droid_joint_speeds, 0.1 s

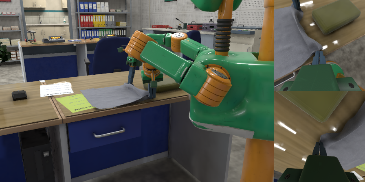R joints 115 46 -122 49 -71 80 10, 476 -361 161, 20 -5 -98, 18 98 -1, 2. L joints 116 -9 -105 88 108 -44 29, 313 -188 159, 11 -51 -85, -91 -39 11, 2. Torso joints 579. Camera 67 771 476, 30 -91 -29, -95 -31 -1

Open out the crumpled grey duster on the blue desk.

[0.00, 0.07, 0.00, -0.07, -0.01, 0.03, -0.14, 1.00, 0.04, -0.12, 0.02, -0.03, -0.01, 0.00, 0.11, 1.00, 0.000]
